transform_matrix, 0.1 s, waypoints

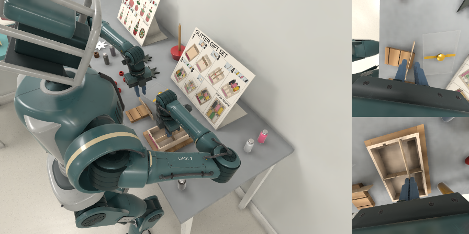R 316 -24 60, 1 0 -100, 0 -100 0, 1. L 305 218 101, 0 0 -100, 100 0 0, 20. Base. Camera 55 -528 868, 32 54 -78, 86 -51 0
right matrix: 1.000 0.004 0.012 0.316 0.004 -1.000 0.001 -0.024 0.012 -0.001 -1.000 0.060; gripper: 0.001
left matrix: -0.002 1.000 -0.004 0.305 1.000 0.002 -0.002 0.218 -0.002 -0.004 -1.000 0.101; gripper: 0.020
base: 0.000 0.000 0.000

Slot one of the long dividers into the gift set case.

right matrix: 1.000 0.004 0.009 0.317 0.004 -1.000 0.002 -0.024 0.009 -0.002 -1.000 0.055; gripper: 0.000
left matrix: 0.004 1.000 -0.005 0.305 1.000 -0.004 0.002 0.217 0.002 -0.005 -1.000 0.101
